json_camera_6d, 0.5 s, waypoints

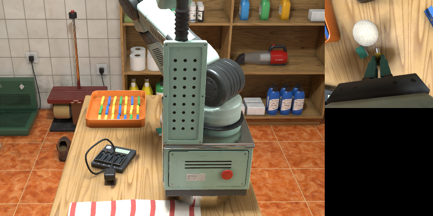R 46 71 1732, -2 77 64, 100 -2 5, 13. Camera 914, 1 -89 -46
{"arm": {"position": [0.046, 0.071, 1.732], "rotation": [-0.046, -0.639, 0.768, 0.999, -0.016, 0.047], "gripper": 0.013}}

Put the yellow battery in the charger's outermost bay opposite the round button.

{"arm": {"position": [0.006, 0.045, 1.688], "rotation": [0.497, -0.550, 0.671, 0.864, 0.240, -0.443], "gripper": 0.000}}
